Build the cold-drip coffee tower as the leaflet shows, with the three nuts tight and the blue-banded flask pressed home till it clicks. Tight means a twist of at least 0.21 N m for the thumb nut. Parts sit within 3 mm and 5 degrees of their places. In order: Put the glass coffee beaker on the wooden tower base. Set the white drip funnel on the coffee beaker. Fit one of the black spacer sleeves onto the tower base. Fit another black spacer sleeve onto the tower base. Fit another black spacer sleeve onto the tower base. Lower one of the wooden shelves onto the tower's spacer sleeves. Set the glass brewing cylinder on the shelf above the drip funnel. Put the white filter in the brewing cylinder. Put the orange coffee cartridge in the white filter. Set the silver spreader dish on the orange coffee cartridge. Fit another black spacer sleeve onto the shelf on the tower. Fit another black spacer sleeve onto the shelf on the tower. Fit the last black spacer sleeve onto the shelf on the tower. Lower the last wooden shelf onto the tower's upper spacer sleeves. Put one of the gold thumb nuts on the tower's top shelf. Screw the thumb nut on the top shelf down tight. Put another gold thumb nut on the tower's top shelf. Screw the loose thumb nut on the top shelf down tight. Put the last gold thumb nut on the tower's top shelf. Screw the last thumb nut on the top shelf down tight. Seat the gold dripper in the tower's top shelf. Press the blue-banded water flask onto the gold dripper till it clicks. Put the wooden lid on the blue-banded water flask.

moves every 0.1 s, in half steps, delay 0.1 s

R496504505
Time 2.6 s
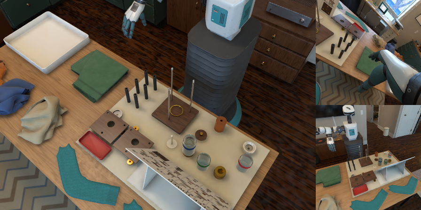C556 R466732524500600500436500423096t515488623i521606624m504606625r487607622l472604602e473701621

R496498505e507476507
R496486505e516444514
R496472505e524406516
R498460504497500499500e527382514
R497450502e532368510
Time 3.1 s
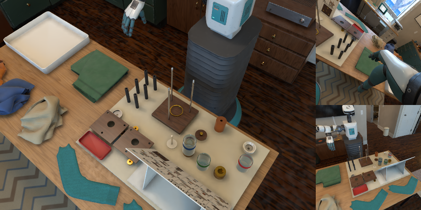C556 R466727524500600500436500423096t515488623i521606624m504606625r487607622l472604602e475692622

R497448502e532374506
R496450500e527388502
R496456500e522404501
R494460501e521410499
R494460501e518414498
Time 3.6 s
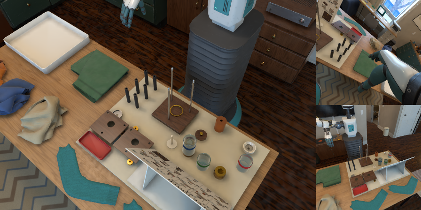C556 R466713524500600499436499423096t515488623i521606624m504606625r487607622l472604602e480665623

R496460500e518416498
R496458500e518416498
R496458500e517418497
R496458500e515422498
R494464501e512428497
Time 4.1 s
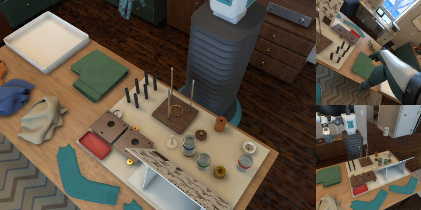C556 R466702524500600499436499423096t515488623i521606624m504606625r487607622l472604602e482648623

R494478501e510440496
R494492499
hold
hold
hold
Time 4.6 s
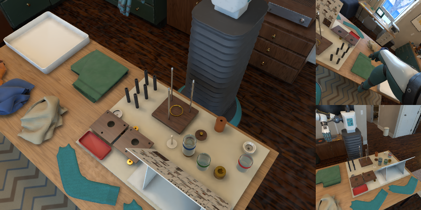C556 R466698524500600499436499423096t515488623i521606624m504606625r487607622l472604602e482640622

hold
R495486503502500499500
R494476501
R496482500
hold
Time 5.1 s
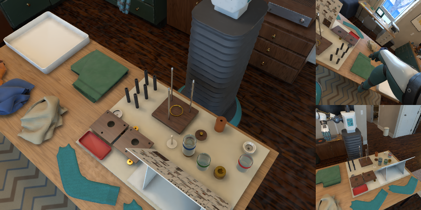C556 R466694524500600500436500423096t515488623i521606624m504606625r487607622l472604602e483637622

hold
hold
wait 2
R493500500
R491500501
hold
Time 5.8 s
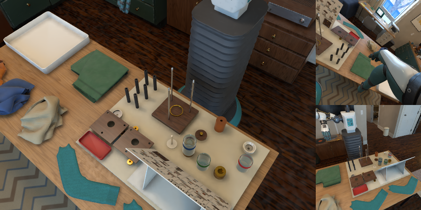C556 R466694524500600500436500423096t515488623i521606624m504606625r487607622l472604602e484637622

hold
hold
hold
B500503500
B499509500
B499515500
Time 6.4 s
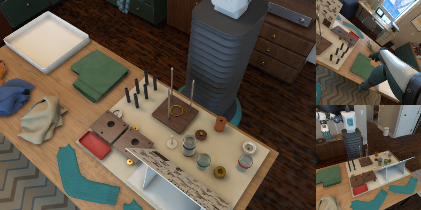C556 R465694524500600500436500423096t515488623i521606624m504606625r487607622l472604602e484637622

B499521500
B498528500
B497535500
B497540500
B497544500
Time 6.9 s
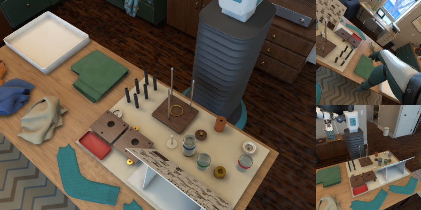C556 R476694517500600500436500423096t515488623i521606624m504606625r487607622l472604602e495636614

B497549501
B496553501
B496557500
B496559500
B496562500
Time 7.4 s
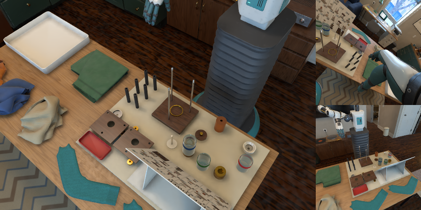C556 R499694500500600500436500423096t515488623i521606624m504606625r487607622l472604602e517637598

B496563500
B495563501
B495564501
B495564500
B496562500
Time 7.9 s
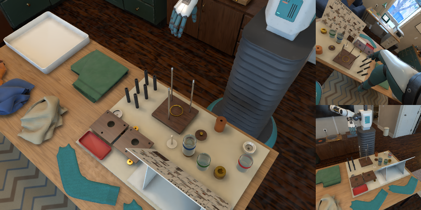C556 R527694480500600500436500423096t515488623i521606624m504606625r487607622l472604602e545637578

B496559500
B496556500
B496552501
B496550501
B497545500
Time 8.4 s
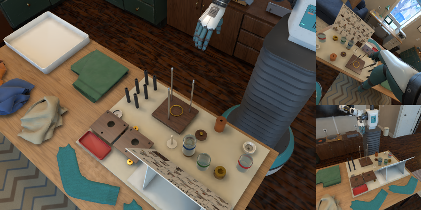C556 R551695462501600500436500423096t515488623i521606624m504606625r487607622l472604602e572635559

B497540500
B498535500
B498529500
B499522500
B499515500
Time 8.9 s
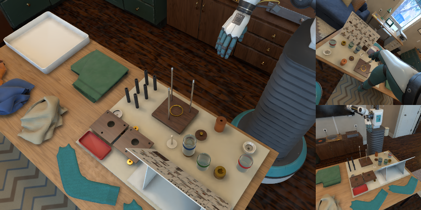C556 R570695449500600500437500423096t515488623i521606624m504606625r487607622l472604602e589635547

B499509500
hold
hold
hold
hold
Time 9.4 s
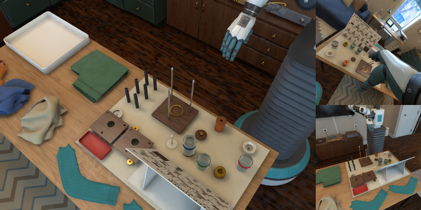C556 R573695447500600500437500423096t515488623i521606624m504606625r487607622l472604602e593635544

hold
hold
E488503
E462509
E428517
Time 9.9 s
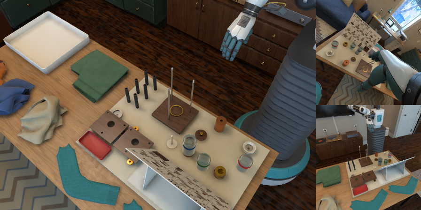C556 R573695447500600500437500423096t515488623i521606624m504606625r487607622l472604602e594633544

E400524
E388527
E394525
E419519
hold
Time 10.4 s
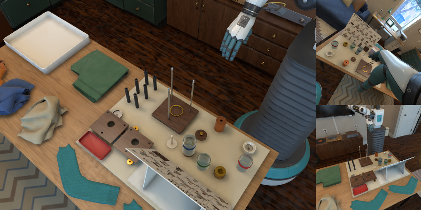C556 R573695447501600500437500423096t515488623i521606624m504606625r487607622l472604602e594633544

hold
hold
hold
hold
hold
hold
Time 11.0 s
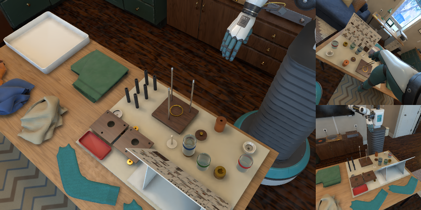C556 R573695447501600500437500423096t515488623i521606624m504606625r487607622l472604602e594633544

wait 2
R502498494499502497500
R504498495497506497500
R505496493496508494500
R505496491495510492500
R505496491495512492500
R506496489493514489500
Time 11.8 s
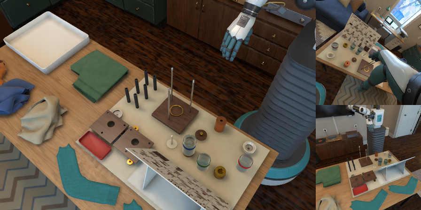C556 R574695446505600496432501426096t515488623i521606624m504606625r487607622l472604602e593634544

R507496488492518486500
R507496488490520486500
R507496488489522485500
R508496486487524482500
R508494486486526480500
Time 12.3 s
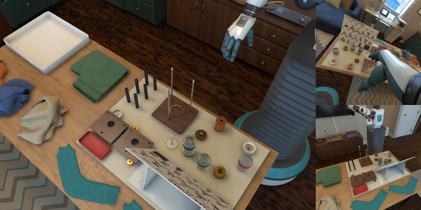C556 R575694444516598487421504438096t515488623i521606624m504606625r487607622l472604602e593633543

R508494486487528478500
R506492483486530475500
R506492483486534474500
R504492482485536473500
R504492482485536473500
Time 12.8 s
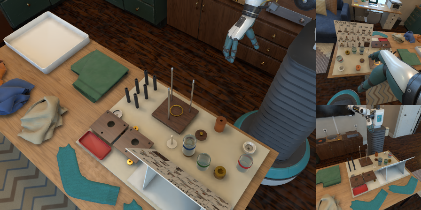C556 R577693440530590468410516460096t515488623i521606624m504606625r487607622l472604602e593633543

R503492482485538471500
R503490482484540468500
R501490481482542468500
R500490483482544468500
R497490484486546465500
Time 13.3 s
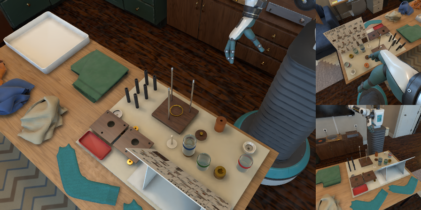C556 R578690435537574443408538490096t515488623i521606624m504606625r487607622l472604602e592633542

R497492484484546462500
R496492483484548464500
R495492485484550462500
R493492489485550460500
R492494488483552459500
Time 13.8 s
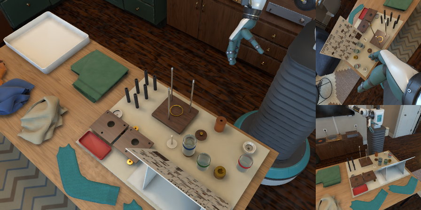C556 R576688431528552419428567519096t515488623i521606624m504606625r487607622l472604602e592632540

R489494489484554458500
R490496492486554458500
R489498494486554458500
R491500495487554456500
R491500496487554456500
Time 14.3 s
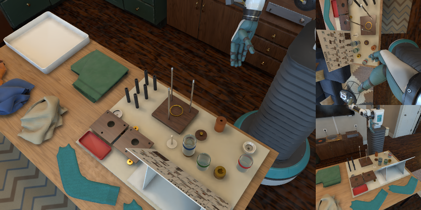C556 R572687428500534406473590533096t515488623i521606624m504606625r487607622l472604602e591632539

R492502499487554455500
R492502499487554455500
R494504500489554455500
R496506500491556456500
R497506501491554456500
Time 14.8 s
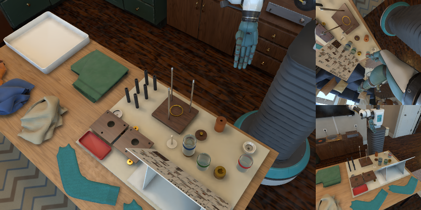C556 R568688429467530411527594522096t515488623i521606624m504606625r487607622l472604602e590632538

R500506500491552456500
R499508502491552456500
R501508503491552456500
R504506501491552456500
R506506502493550457500
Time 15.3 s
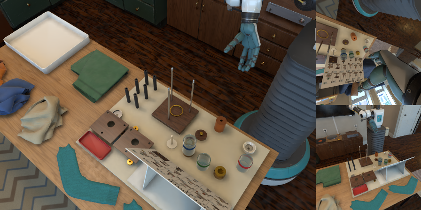C556 R566691430442543431566575491096t515488623i521606624m504606625r487607622l472604602e590631537

R508508501495548457500
R509508499494548459500
R509504499493546461500
R511504500495544462500
R511504498495542462500
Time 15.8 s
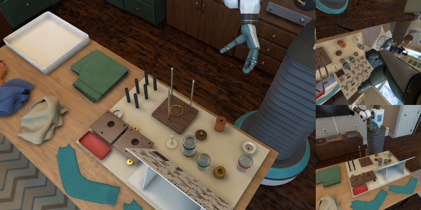C556 R567694432437564456577545454096t515488623i521606624m504606625r487607622l472604602e589631536

R512504496495542462500
R510502495496540464500
R510500495496538466500
R510500495497536469500
R513500494497534469500
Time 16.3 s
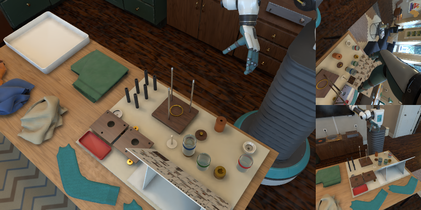C556 R570696432449582475565518426096t515488623i521606624m504606625r487607622l472604602e589631534

R511500493496532471500
R511498493497528473500
R508498495498526476500
R508498495498526478500
R508496495497524480500
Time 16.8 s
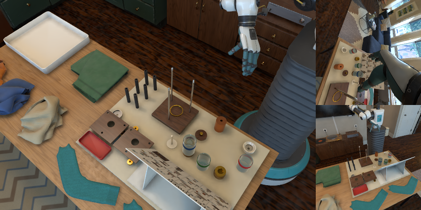C556 R573697432466593485544501410096t515488623i521606624m504606625r487607622l472604602e588631534

R508496495499520480500
R507496494500516483500
R507496494499516487500
R507498494498514489500
R506498496499510491500
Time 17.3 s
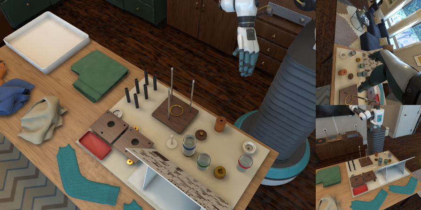C556 R575697431480597489526494404096t515488623i521606624m504606625r487607622l472604602e588631533

R503496497501508492500
R503496497500506496500
hold
hold
R503498499500500500500
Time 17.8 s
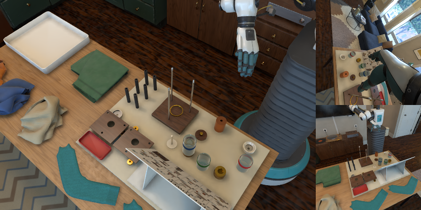C556 R576697430485598489519492402096t515488623i521606624m504606625r487607622l472604602e588631533

hold
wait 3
R503496497
R506494496
R508494497
hold
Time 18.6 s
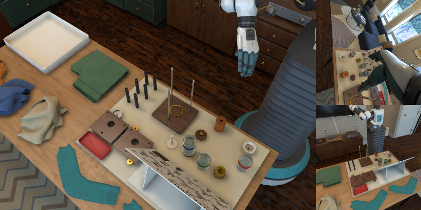C556 R576697430485598489519492402096t515488623i521606624m504606625r487607622l472604602e588630533

hold
hold
hold
R503494493496498499500
R504490489491498496500
R506486483484498496500
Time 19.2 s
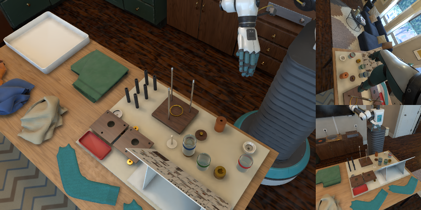C556 R576696429486598487519490402096t515488623i521606624m504606625r487607622l472604602e588630533

R506480479479496494500
R503474475474496495500
R497470473468498494500
R492464471463500495500
R485460473460504493500
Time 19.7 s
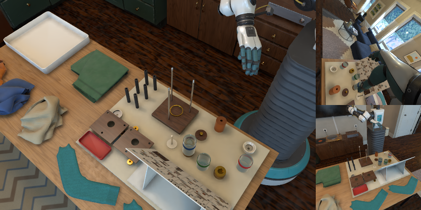C556 R577690423492593465520467408096t515488623i521606624m504606625r487607622l472604602e586639537

R475458476457508495500
R464462482459512495500
R456468487459516495500
R447476493462522494500
R440488501467526492500
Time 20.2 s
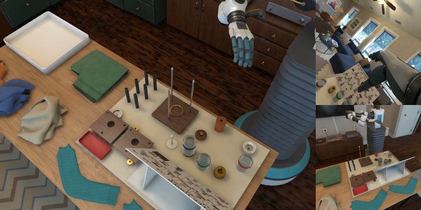C556 R567680418490574434509435425096t515488623i521606624m504606625r487607622l472604602e583660544

R434504505474528490500
R437522508481530488500
R443542510488528487500e517608500
R453550510492524486500e525604497
R467568507500520483500
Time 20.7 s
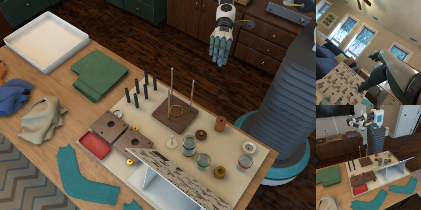C556 R550685420479562424484421440096t515488623i521606624m504606625r487607622l472604602e584686546

R482590502507516481500
R495586496509510482500
R507578492510504485500
R521576489510498485500
R530570488509496486500
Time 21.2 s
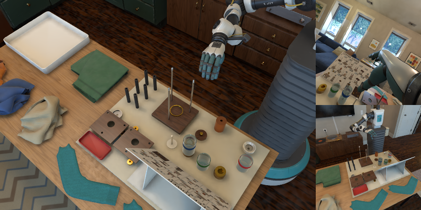C556 R548707421483569430466429438096t515488623i521606624m504606625r487607622l472604602e592711541

R535560486509492488500
R536548484507490488500
R535538486505490491500
R533530487505492493500
R525520490504492495500
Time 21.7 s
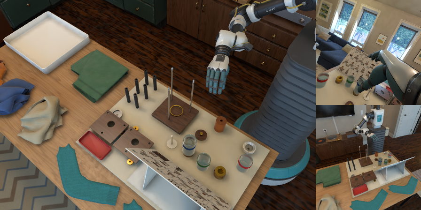C556 R557722418496574433464436431096t515488623i521606624m504606625r487607622l472604602e600725536

R515510493
R508502497
hold
hold
R500506487506490507500
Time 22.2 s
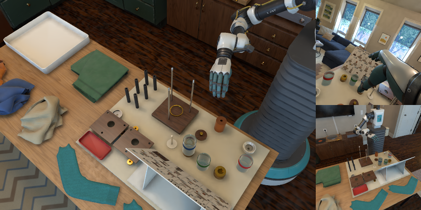C556 R560724417499575434465438430096t515488623i521606624m504606625r487607622l472604602e602728534

R498516478513480516500
R500520472514474518500
R502522473514474518500
R501522475514474520500
R503520475511474521500
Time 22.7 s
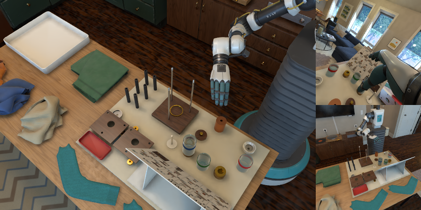C556 R559730412500582443488443419096t515488623i521606624m504606625r487607622l472604602e600732524

R504522474510474523500
R502526471510474525500
R501528468510474523500
R502530467509474522500
R503534465509476522500
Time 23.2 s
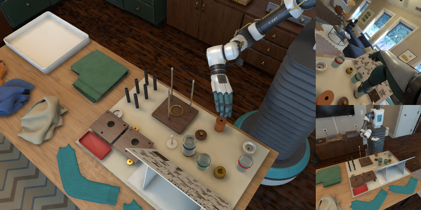C556 R559737404495586450520452415096t515488623i521606624m504606625r487607622l472604602e601737508

R506540462510476523500
R509544452513474522500
R514546445513474522500
R522548442514474520500
R528550442514472518500
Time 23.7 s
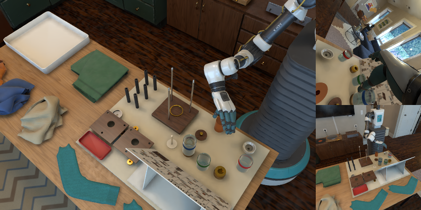C556 R561750392488589457548467419096t515488623i521606624m504606625r487607622l472604602e606740486

R537548441515472516500
R543544442513472516500
R554542441514470514500
R561538442514470514500
R562532442514470514500
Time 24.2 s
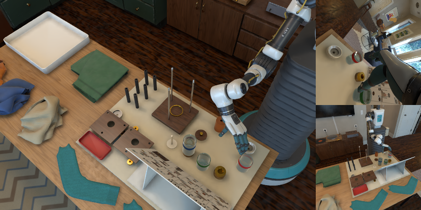C556 R572763377486593466572485432096t515488623i521606624m504606625r487607622l472604602e614737462

R564528445512470513500
R560522454511472511500
R555516463509476510500
R534506479506486507500
R514500492
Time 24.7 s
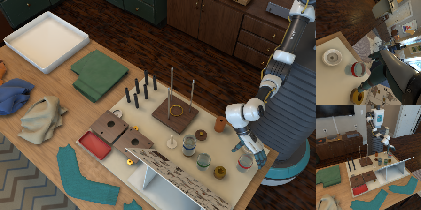C556 R586771365485595471587499451096t515488623i521606624m504606625r487607622l472604602e623729446

hold
hold
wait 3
R504496501
hold
hold
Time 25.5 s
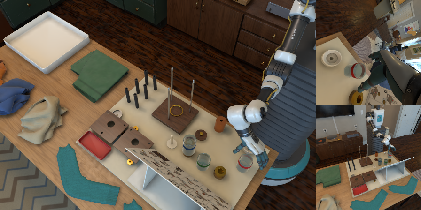C556 R587771365484595472587500452096t515488623i521606624m504606625r487607622l472604602e624729445

hold
R502498501
Ri501500500r500492501l500499501
Ri502500500m501500500r500462496l502480507
Rm502500500r502437471l505448499
Ri502500500m502500500r502446450l507437471
Rr502472451l505458452
Rr501495472l502486460
